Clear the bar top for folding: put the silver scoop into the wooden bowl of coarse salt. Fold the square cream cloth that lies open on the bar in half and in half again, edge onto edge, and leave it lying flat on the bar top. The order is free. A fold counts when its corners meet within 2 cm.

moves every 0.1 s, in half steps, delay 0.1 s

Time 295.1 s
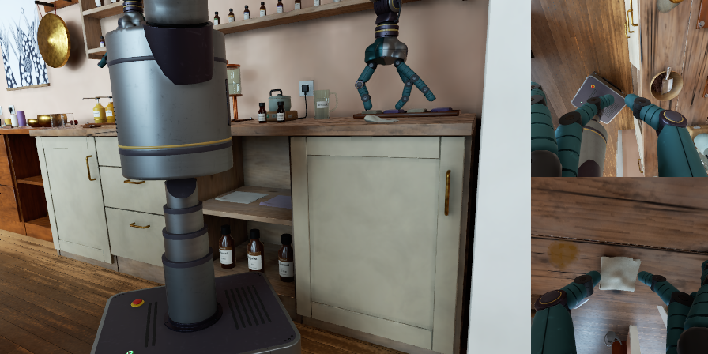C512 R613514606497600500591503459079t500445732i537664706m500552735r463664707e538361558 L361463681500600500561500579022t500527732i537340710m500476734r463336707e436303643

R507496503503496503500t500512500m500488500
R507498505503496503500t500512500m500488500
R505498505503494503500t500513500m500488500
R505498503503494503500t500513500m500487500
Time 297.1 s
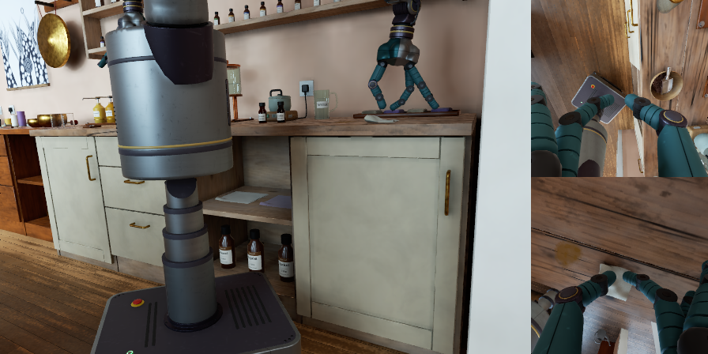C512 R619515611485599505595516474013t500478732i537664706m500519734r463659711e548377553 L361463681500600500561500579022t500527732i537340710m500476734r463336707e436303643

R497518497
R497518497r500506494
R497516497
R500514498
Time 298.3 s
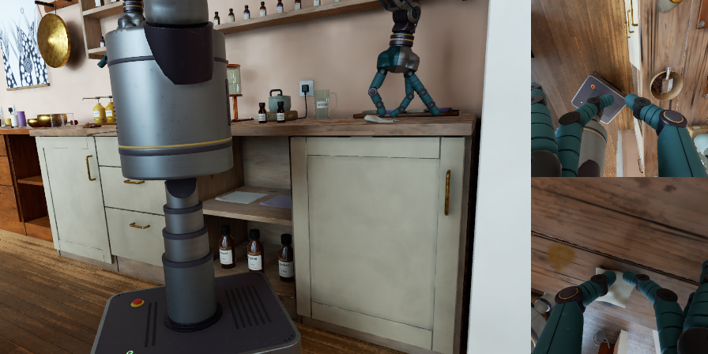C512 R619522611485599505595516474013t500478732i537664706m500519734r463664707e549381554 L361463681500600500561500579022t500527732i537340710m500476734r463336707e436303643

R495512497
R498508498
R498504498
hold
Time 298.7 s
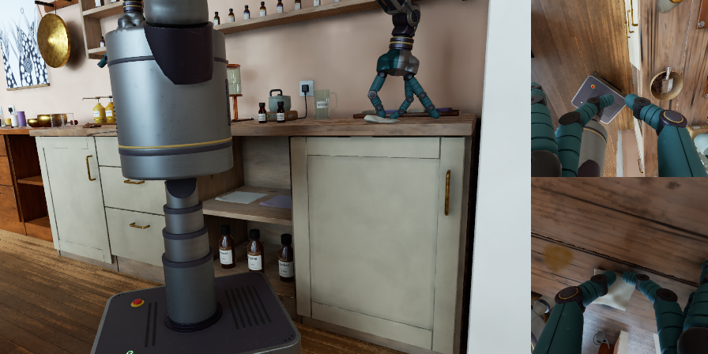C512 R619524611485599505595516474012t500478732i537664706m500518734r463664707e549383554 L361463681500600500561500579022t500527732i537340710m500476734r463336707e436303643

Rm500502501
Rm500503502
hold
Rm500504502
hold
Rm500505502
Rt500494500m500511502
R494500499t500489500m500519502
R492500500t500485500m500525502
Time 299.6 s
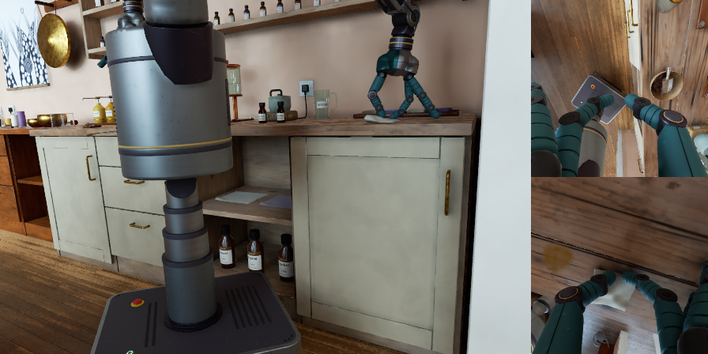C512 R619524611486599505595515474016t500475732i537664706m500520733r463664707e549383554 L361463681500600500561500579022t500527732i537340710m500476734r463336707e436303643

R491500498m500526503
R493500497m500522503
R493502497m500518503
R493502497
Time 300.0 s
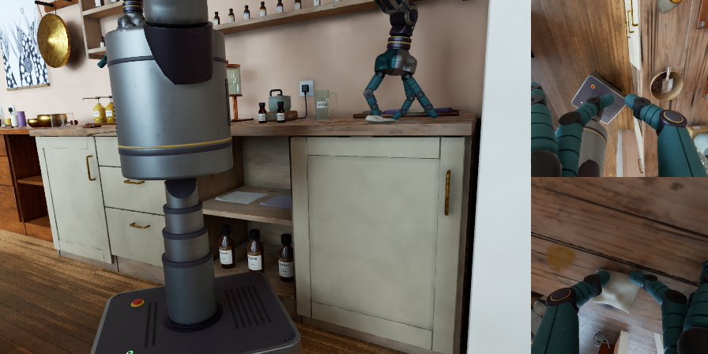C512 R618523612486599505596515474045t500463732i537664706m500537733r463664707e549381555 L361463681500600500561500579022t500527732i537340710m500476734r463336707e436303643

R493502495t500505498i500498502m500499500r500499501
R493502495t500513496i500491507m500482496r500495504
R491502496t500522493i500490508m500467490r500491508
R491498498t500524491i500490508m500463486r500490509
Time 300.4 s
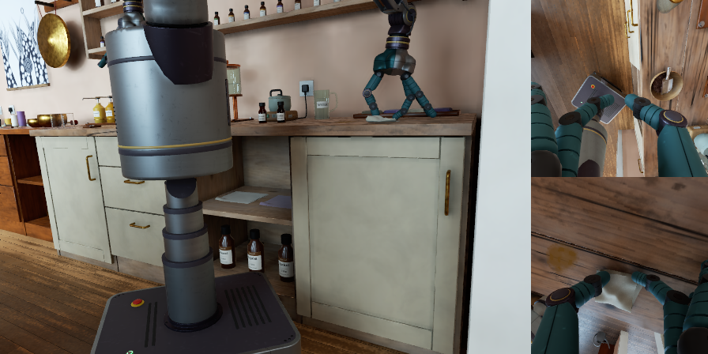C512 R616524612486599505596515474041t500467730i537661709m500536733r463662709e548380555 L361463681500600500561500579022t500527732i537340710m500476734r463336707e436303643

R496494499t500516495i500490507m500479493r500490508
R496496499t500506500i500490507m500497502r500490508
R496502499t500483507i500511492m500523511r500504497
Rt500478506i500515488m500527510r500507494
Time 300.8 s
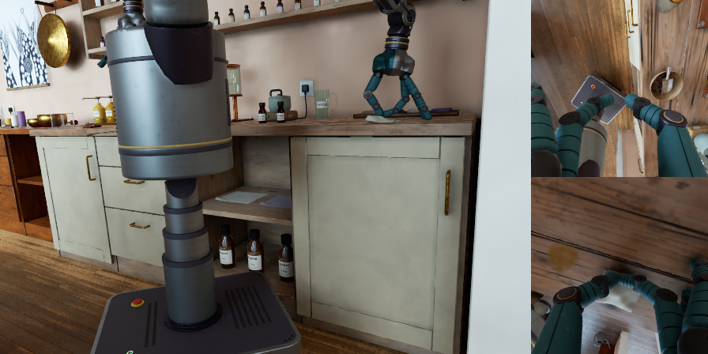C512 R616524612486599505596515474000t500484726i537649718m500508725r463652717e548379555 L361463681500600500561500579022t500527732i537340710m500476734r463336707e436303643

Ri500515487m500522506r500510491
R499498496i500506495m500513503
Rm500511503r500508493
Ri500503497m500511502r500504497
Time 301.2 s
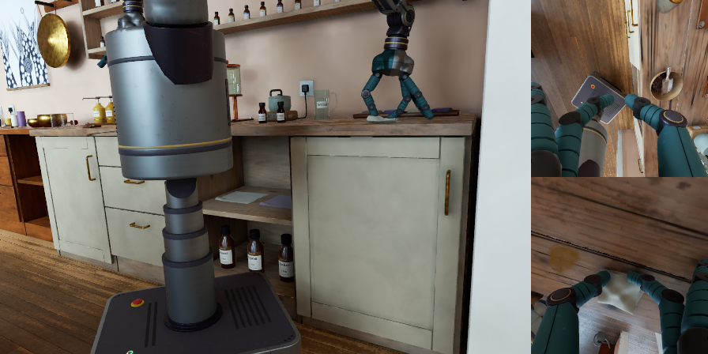C512 R615524612486599505596515474037t500464732i537662709m500529733r463661709e548379555 L361463681500600500561500579022t500527732i537340710m500476734r463336707e436303643

Rm500512503r500501499
Rm500512503
Rm500511503r500500499
Rm500511503r500504496
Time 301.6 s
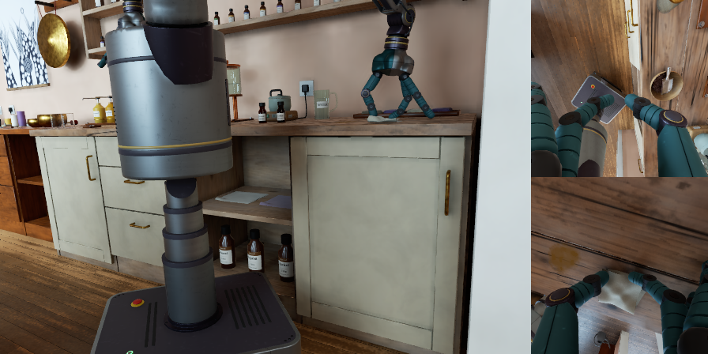C512 R615524612486599505595515474042t500462732i537665706m500532733r463661710e548379555 L361463681500600500561500579022t500527732i537340710m500476734r463336707e436303643

R499500496m500511504r500506494
R499496496m500512504r500506494
R499492496r500506494
R499490496
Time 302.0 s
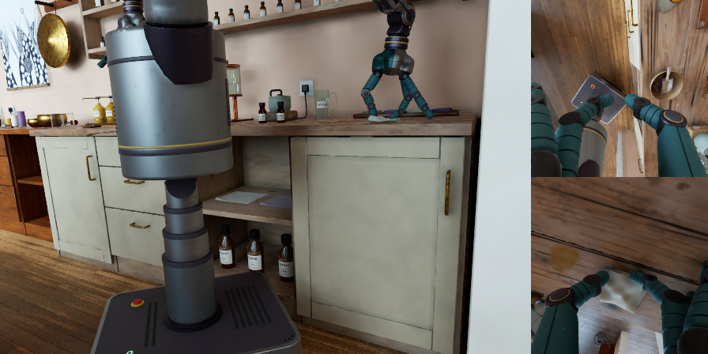C512 R615523612486599505595515474047t500462732i537665706m500537735r463659711e548379555 L361463681500600500561500579022t500527732i537340710m500476734r463336707e436303643

R499486496r500506494
R499482496m500502501
R497476497m500496499
R497474497t500498500m500494498
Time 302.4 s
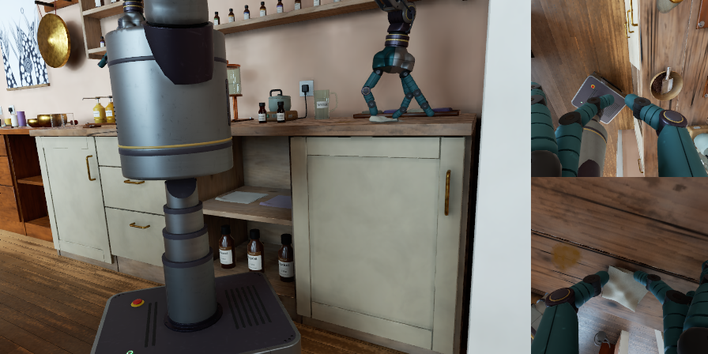C512 R616520612486599505595515474053t500462732i537665706m500544737r463659711e547377554 L362463681500600500561500579022t500527732i537340710m500476734r463336707e436303643

R497470497500502500500t500492500m500500498
R498468492500504498500t500487500m500508499
R497474486497512495500t500483500m500514499
R495486477494520491500t500482500m500517500
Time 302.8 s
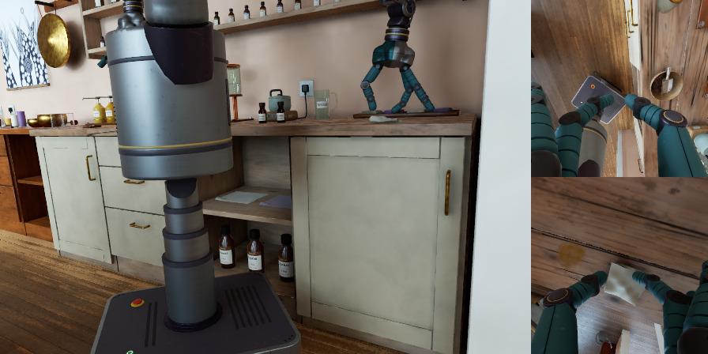C512 R615515611487599506595514472064t500453732i537665706m500545735r463659711e545370554 L361463681500600500561500579022t500527732i537340710m500476734r463336707e436303643

R496492472491524488500t500482500m500517500
R494494473491524488500
R495496479493522489500
R496496482496514491500
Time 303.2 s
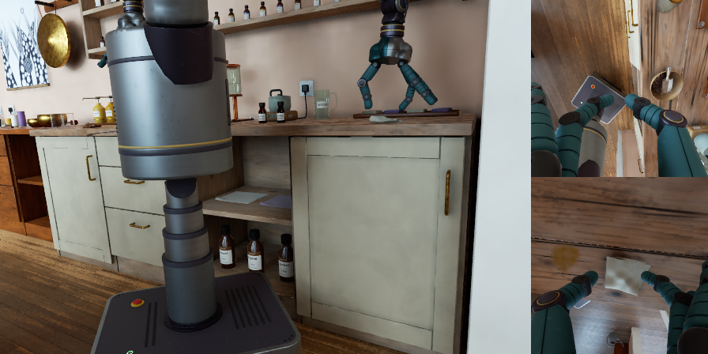C512 R615514607495600503590506456098t500436732i537665706m500563735r463659711e541363556 L361463681500600501561500579022t500527732i537340710m500476734r463336707e436303643

R497496488497508495500
hold
hold
hold
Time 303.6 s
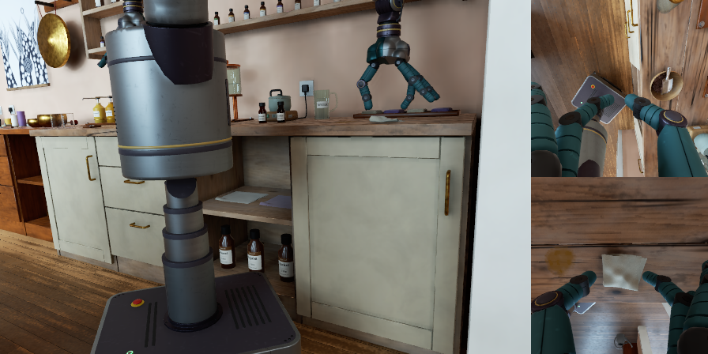C512 R615514604499600501586501449103t500433732i537665706m500564735r463659711e538360557 L361463681500600501561500579022t500527732i537340710m500476734r463336707e436303643

hold
hold
hold
R497498513502502502500
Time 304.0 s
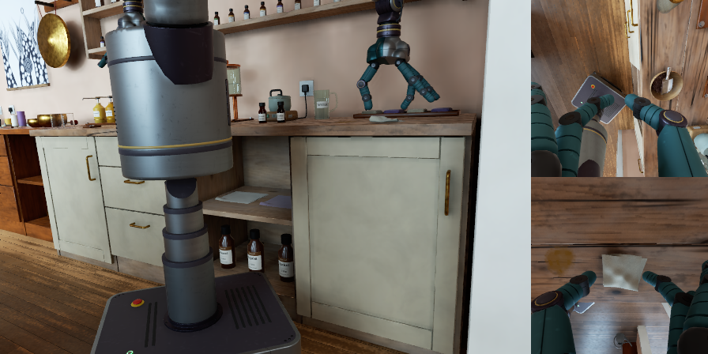C512 R615514604499600501586501449103t500433732i537665706m500564735r463659711e538360558 L361463681500600500561500579022t500527732i537340710m500476734r463336707e436303643

R496500530503504503500
R498500535503506503500
R498502537505508503500
R497504533507506503500
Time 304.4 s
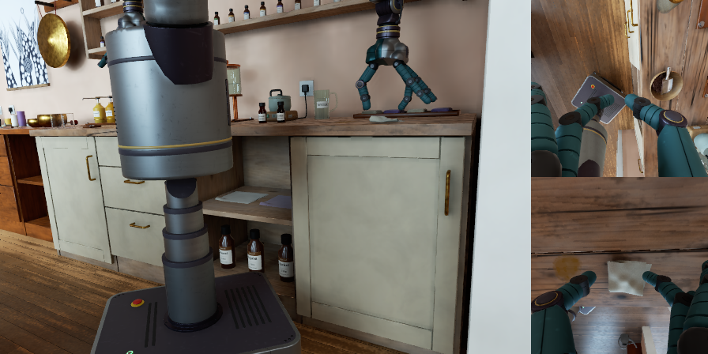C512 R615514611497600502584504446103t500433732i537665706m500564735r463659711e539364559 L362463681500600501561500579022t500527732i537340710m500476734r463336707e436303643

R498506529506504501500
R498510519504504501500
R498516509
R498518500
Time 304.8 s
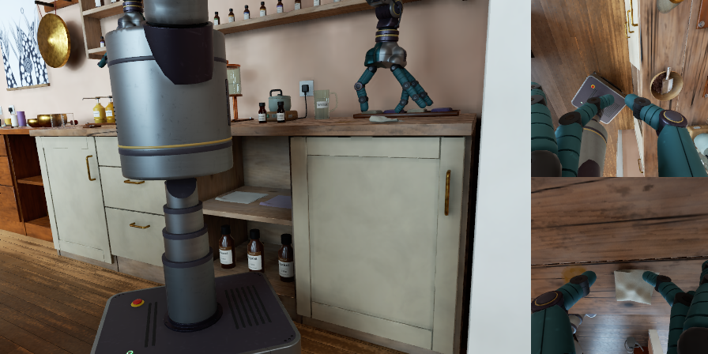C512 R614517617495600505582507443103t500433732i537665706m500564735r463659711e540368561 L361463681500600500561500579022t500527732i537340710m500476734r463336707e436303643

R498516498
R497508497
hold
hold
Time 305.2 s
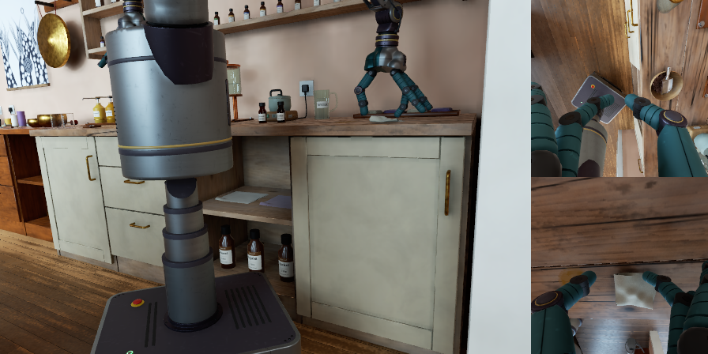C512 R614521617495600506582507444103t500433732i537665706m500564735r463659711e541371562 L361463681500600500561500579022t500527732i537340710m500476734r463336707e436303643

hold
hold
R500498498
R500502498
R500508498
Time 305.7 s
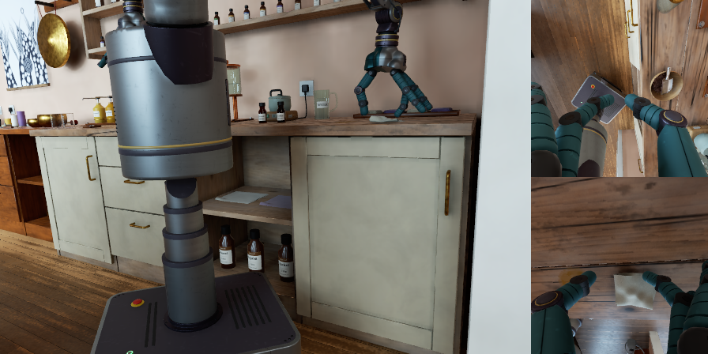C512 R614521617495600506582507444103t500433732i537665706m500564735r463659711e541371562 L361463681500600500561500579022t500527732i537340710m500476734r463336707e436303643

R498512500
R498512500
R500506498
Rm500501500
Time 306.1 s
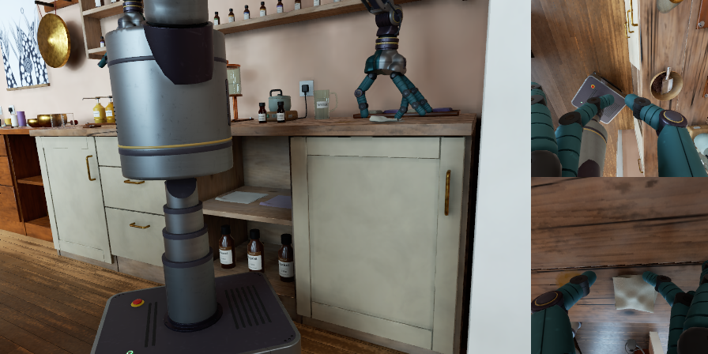C512 R614523618496600505582507443102t500433732i537665706m500564734r463659711e541373562 L361463681500600501561500579022t500527732i537340710m500476734r463336707e436303643

hold
R498500498
hold
Rm500502501
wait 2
R499500496502502502500
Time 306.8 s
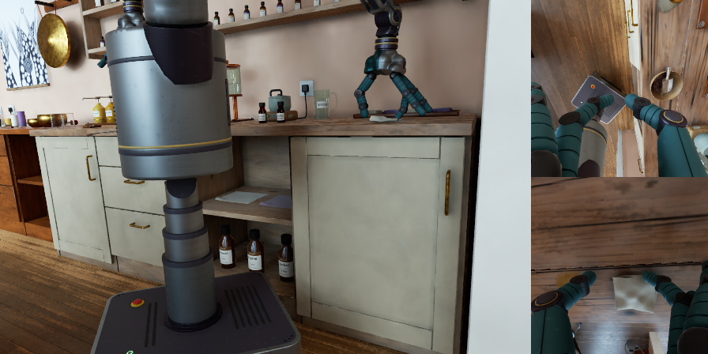C512 R614523618496600505582506443103t500433732i537665706m500564735r463659711e541373563 L361463681500600500561500579022t500527732i537340710m500476734r463336707e436303643

R505500495502504502500m500502500
R508500492500506502500
R508500492500508502500m500503500
R509500494500508500500
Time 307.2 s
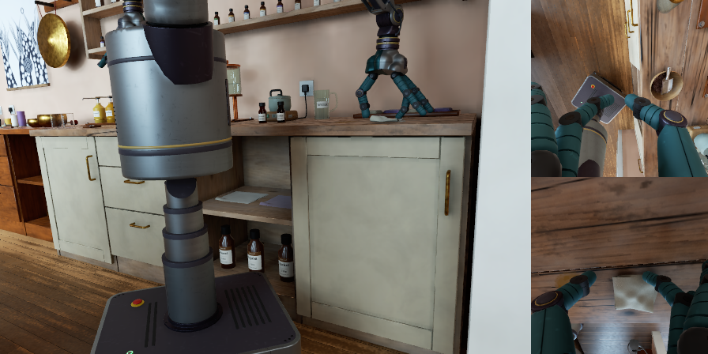C512 R616523617496600506580507440102t500433732i537665706m500564734r463659711e541374562 L361463681500600500561500579022t500527732i537340710m500476734r463336707e436303643

R508500492502508500500
R508500492502508500500m500503501
R510500492500508502500
R509500494500508502500
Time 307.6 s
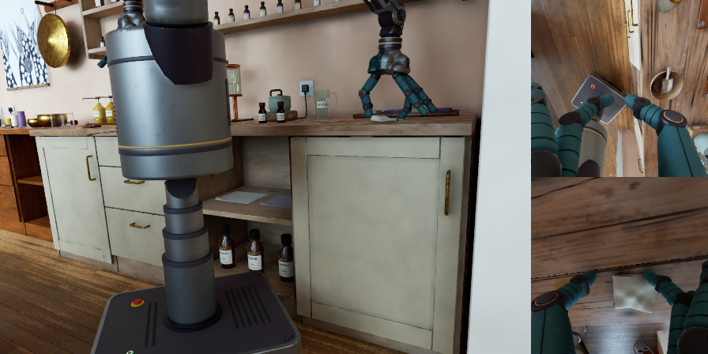C512 R618523616497600506576506435103t500433732i537665706m500565735r463659711e542375562 L361463681500600500561500579022t500527732i537340710m500476734r463336707e436303643

R509502494502508500500
R508502492502508500500
R510500492502506502500
R508500492500504502500
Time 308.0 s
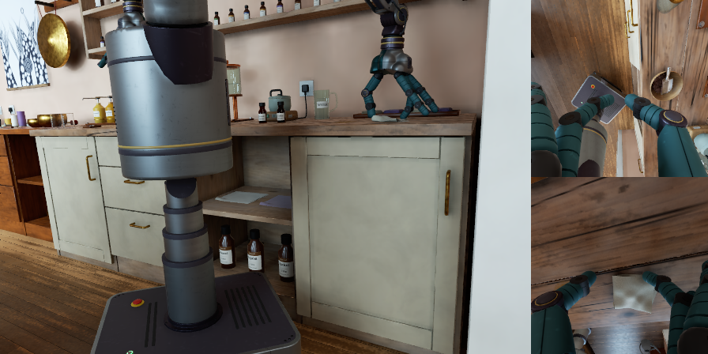C512 R620523616497600506572506431103t500433732i537665706m500564735r463659711e542376562 L361463681500600500561500579022t500527732i537340710m500476734r463336707e436303643

Rm500504500
R499502496502502500500
hold
R497500495
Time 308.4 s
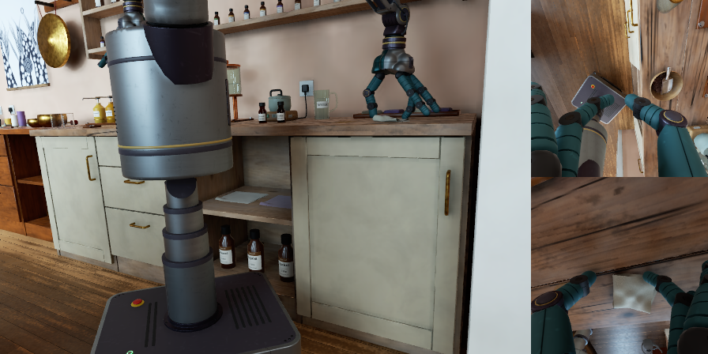C512 R621523616497600506571506430104t500433732i537665706m500565734r463659711e543377562 L361463681500600500561500579022t500527732i537340710m500476734r463336707e436303643

hold
hold
R499496496
R499492496m500502501
R499486496
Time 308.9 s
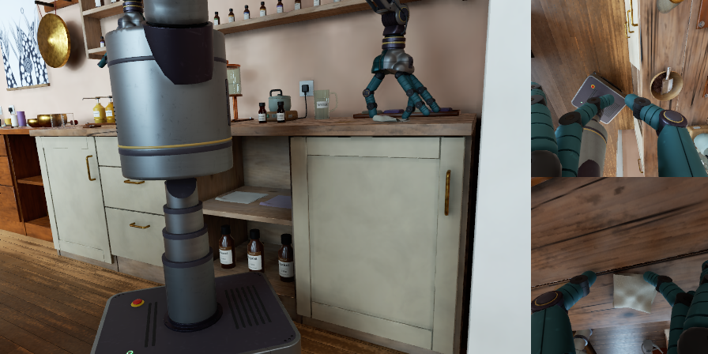C512 R621523616497600506571506430105t500433732i537665706m500567735r463659711e542376562 L361463681500600500561500579022t500527732i537340710m500476734r463336707e436303643

R499482496m500499500
R499478496m500498500
R497478497m500497500
R497476497
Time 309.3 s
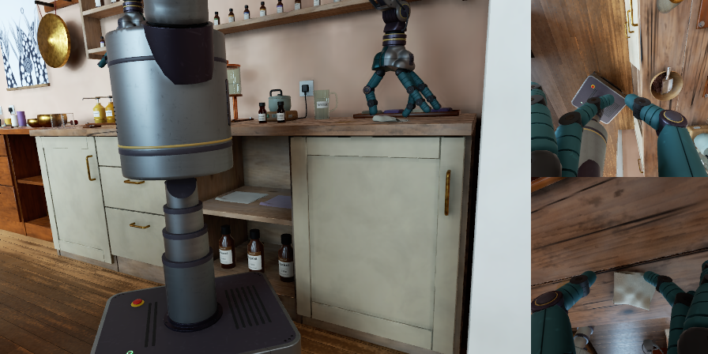C512 R621520615497600507571507430105t500433732i537665706m500567735r463659711e542374561 L361463681500600500561500579022t500527732i537340710m500476734r463336707e436303643

R497476497
R498472492498500500500
R497470488
R494478481496502501500
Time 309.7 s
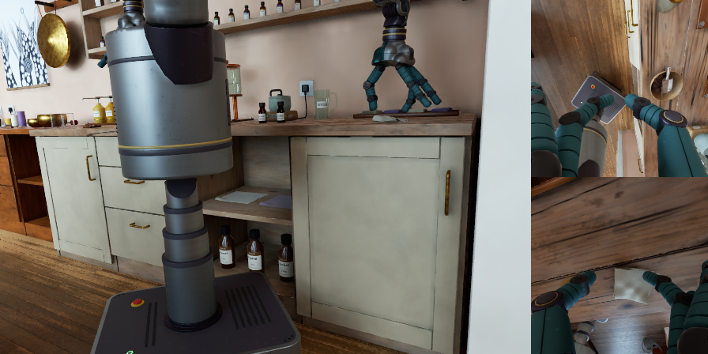C512 R621514614497600506571506430104t500433732i537665706m500565735r463659711e541369560 L361463681500600500561500579022t500527732i537340710m500476734r463336707e436303643

R492490471496504499500
R491496469496504499500
R491496469496504499500
R489496470494504499500
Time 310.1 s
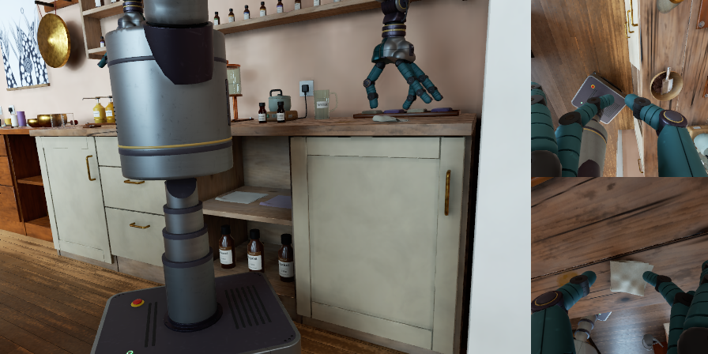C512 R620513608498600503569503427104t500433732i537665706m500565735r463659711e539365560 L361463681500600500561500579022t500527732i537340710m500476734r463336707e436303643

R490498474494504499500
R495496485
hold
hold
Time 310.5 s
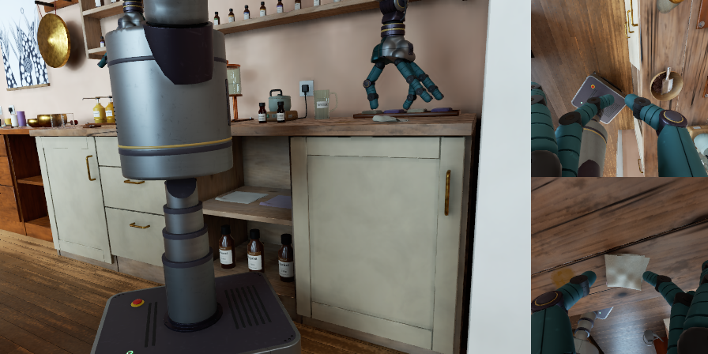C512 R619513605499600501567501426104t500433732i537665706m500565735r463659711e538364560 L361463681500600500561500579022t500527732i537340710m500476734r463336707e436303643

hold
hold
R498496492500504498500t500497500m500503500 L523496501500504500500t500503500m500496500
R497496486500510498500t500491500m500508500 L553496507500510500500t500509500m500491500
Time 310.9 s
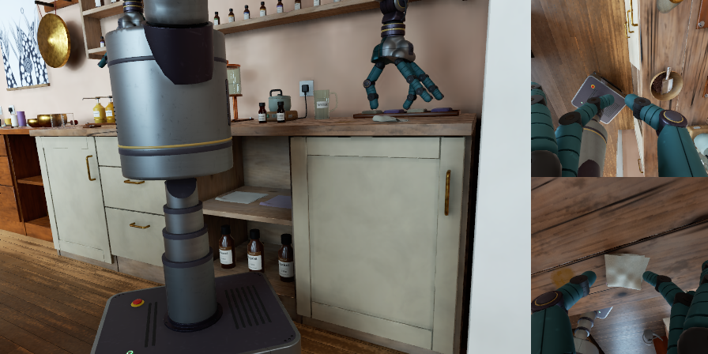C512 R619513605499600500567501426104t500433732i537665706m500565735r463659711e538364560 L362463681500600501561500579022t500527732i537340710m500476734r463336707e436303643

R500498482502514500500t500486500m500513500 L582496510500516502500t500514500m500486500e572506484
R502498479502516500500t500483500m500516500 L597498511500518500500t500517500m500483500e578506474
R501496475500520498500t500482500m500518500r500506494 L603496514502518500500t500518500m500482500e579508468
R496496474500522498500t500480500m500518499 L603498514502520498500t500519500m500482500e574510463
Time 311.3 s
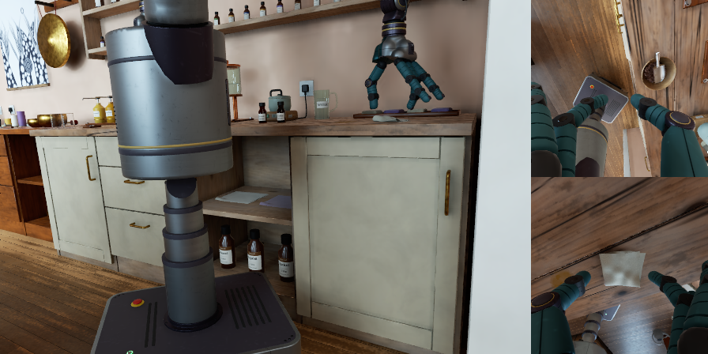C512 R619514601500600501558501419134t500418732i537665706m500580735r463659711e538362559 L380463685498600501570501571054t500542732i537340710m500459734r463336707e451304640

R496494474500522500500t500482500m500518499 L604496516502520498500t500519500m500482500e565508461
R495496470500522500500t500483500m500517500 L603498514501520496500t500517500m500484500e558508458
R498494474500522498500t500482500m500517500r500506494 L604496516501520496500e550506458
R496496474500522498500t500485501m500516500 L606498515501520496500e543508456
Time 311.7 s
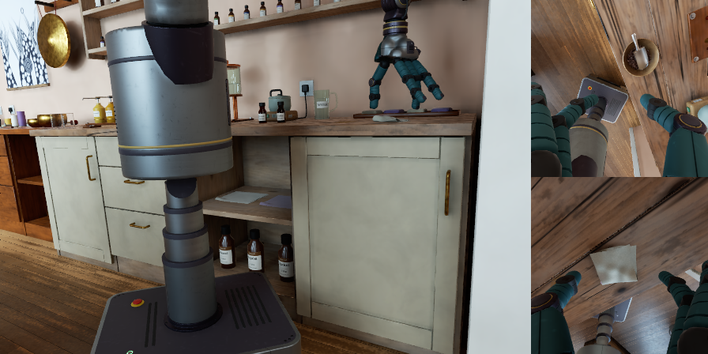C512 R619514595501600502541501409186t500393733i537665706m500607735r463658712e536358559 L406463689497600502581501559100t500565732i537340710m500437734r463336707e473308628

R498496474500520498500t500492501 L605496513501520496500e539506454
R498498472500520500500t500495500m500504500r500507494 L607496509501522496500e535506453
R498496474500522500500t500496499 L606496505501522496500e532504452
R498494472500522500500 L606496497501520496500e530506448
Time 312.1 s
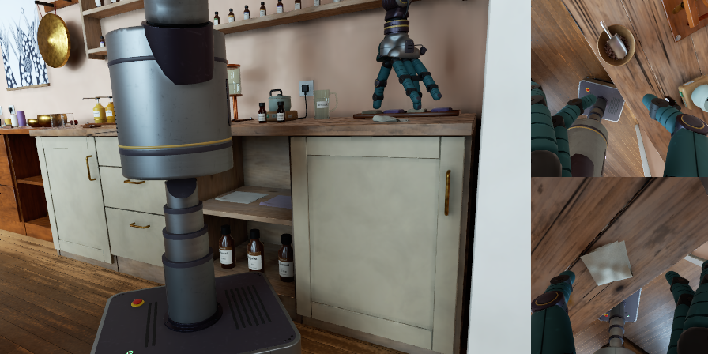C512 R619513591502600502527501404202t500384733i537665706m500617735r463660710e536357558 L426463692497600502588502547103t500567732i537340710m500435734r463336707e481310620

R498494474502522498500r500502498 L606496489501520496500e526506443
R498496474502522498500 L607496482501520496500e522506442
R496498474500520500500 L606496481501520496500
R498496474500520500500 L606498481501520496500
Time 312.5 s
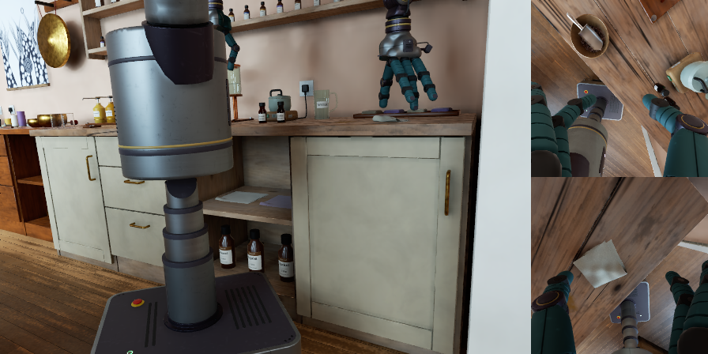C512 R619513586503600503510503401202t500381732i537665706m500617735r463664707e535354557 L449463690497600503594502534103t500567732i537340710m500435734r463336707e490313606

R498496474500522500500 L606498481499520496500
R498496474500522500500 L604496479499520496500
R498496472500522498500 L603496477499522496500
R498496472502522498500 L605498477501522496500
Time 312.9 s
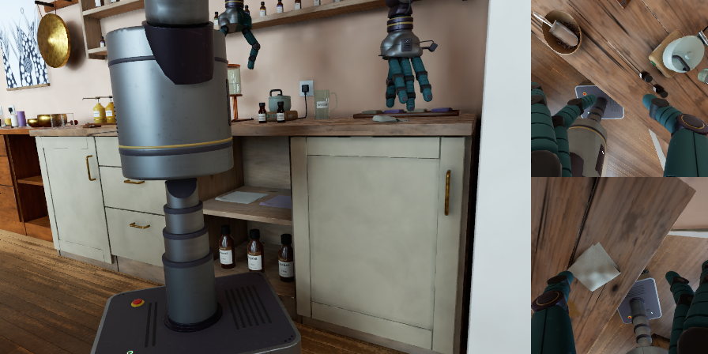C512 R619513580504600503493503400202t500381732i537665706m500617735r463664707e534353556 L472463687496600503598503519103t500567732i537340710m500435734r463336707e496316593

R498496474502522500500 L605500473499520496500
R498496474500520500500 L604500471499520496500
R498496474500520500500 L603500467499520496500
R496496474500522500500 L603502465499520496500
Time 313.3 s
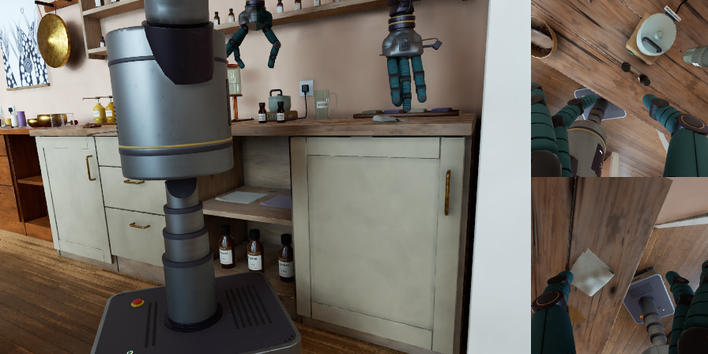C512 R619513575505600504476505403202t500381732i537665706m500617735r463664707e534351555 L495464681496600504600504504103t500567732i537340710m500435734r463336707e500320583

R496498472502522500500 L600504461499522496500
R498498474502520500500 L599506458499520496500
R498498474500520500500 L599506456499520496500
R499500478500518500500 L599506456499520496500
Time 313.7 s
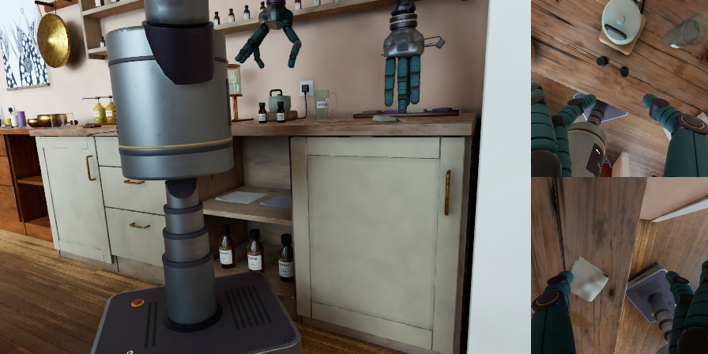C512 R619513570506600504460506409202t500381732i537665706m500617735r463664707e534349554 L517466674496600504599505489103t500567732i537340710m500435734r463336707e503324574

R498504484500514500500 L599508456499520496500
R497508486500510500500 L599508456499520496500e516522480
R498512490500506498500 L597508456499520496500e507510496
R498514492500504498500 L597510456499520496500e503498512
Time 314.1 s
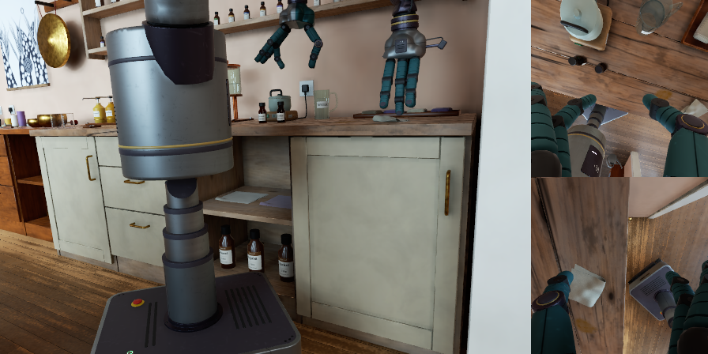C512 R619516566507600504451507413202t500381732i537665706m500617735r463664707e534350554 L541468663495600505596506473103t500567732i537340710m500435734r463336707e507330567

R497512497 L597514456499522496500e501494522
R498512498 L594516454499522496500e508500525
R498514498500500500500 L587520456499518496500e508502529
R498514498 L583522459499516494500e513504530
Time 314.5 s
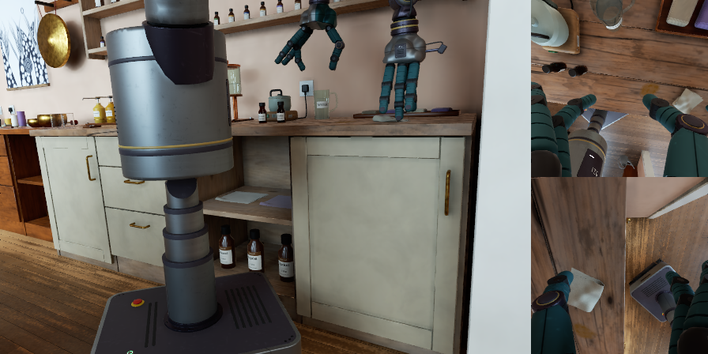C512 R619519566507600504450507414202t500381732i537665706m500617735r463664707e535351554 L559472655495600506591507460103t500567732i537340710m500435734r463336707e508330569

R498512498 L577524460499518494500e516506533
R498510500 L573526461499518496500e518510535
L571530460497516497500e520514536
R498500498 L571532460497516497500e523518538
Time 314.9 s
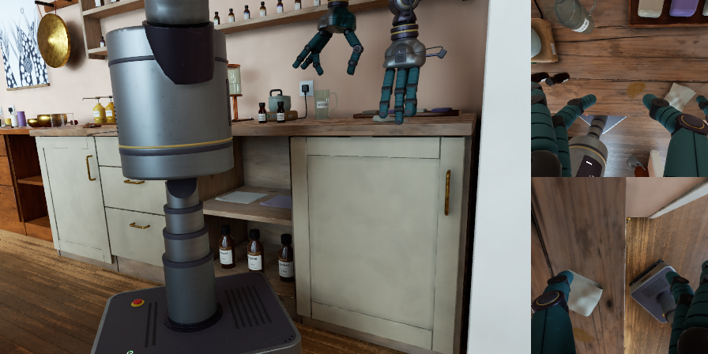C512 R619522566507600504450507414202t500381732i537665706m500617735r463664707e536354554 L576479647495600507585508448103t500567732i537340710m500435734r463336707e512333573

L571534462499516494500e524518542
L571534460499516494500e524522544
L569534460499516496500e528528543
L569534460499516496500e530532543
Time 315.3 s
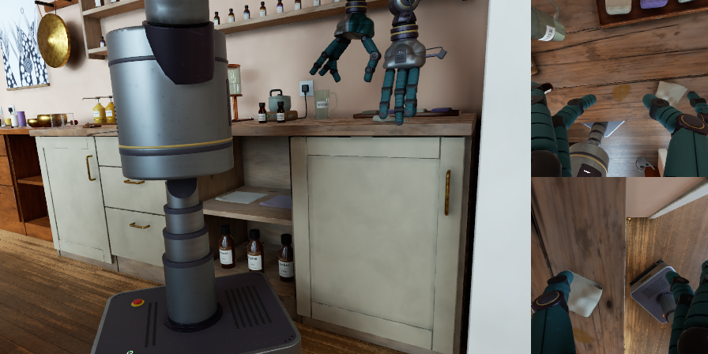C512 R619522566507600504450507414202t500381732i537665706m500617735r463664707e536354554 L592487638495600507578508438103t500567732i537340710m500435734r463336707e517338579

L569536460497516495500e533540536
L566538463497516495500e533544536
L554536467497512497500e528542535
L543532472499508494500e524536536
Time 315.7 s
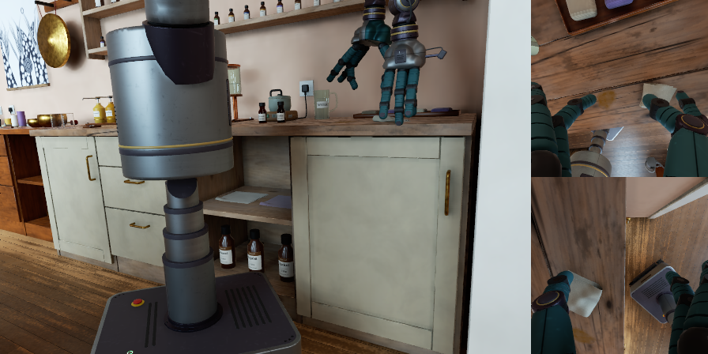C512 R619522566507600504450507414202t500381732i537665706m500617735r463664707e536354554 L607496630495600507570509429103t500567732i537340710m500435734r463336707e524346585

L532530477499506494500e520532526
L525528482e520532514
L521528483497502495500
L517532484
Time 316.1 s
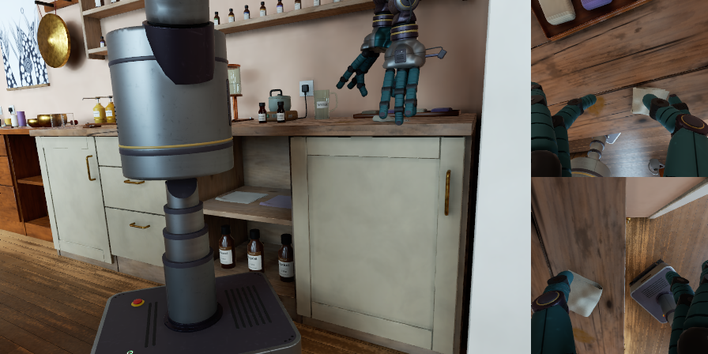C512 R619522566507600504450507414202t500381732i537665706m500617735r463664707e536353554 L614503625495600507567509427103t500567732i537340710m500435734r463336707e528354588

L515534484e519536510
L513534483e518538506
L513530485e516536500
L509526486e516534498
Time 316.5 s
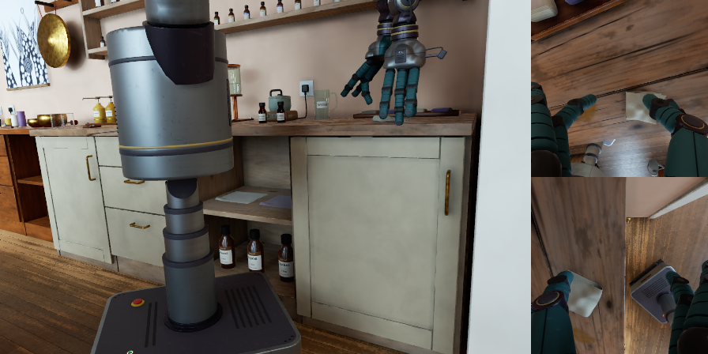C512 R619522566507600504450507414202t500381732i537665706m500617735r463664707e536354554 L617511622496600507567507426103t500567732i537340710m500435734r463336707e531360589

L504514491e511522502
hold
hold
hold
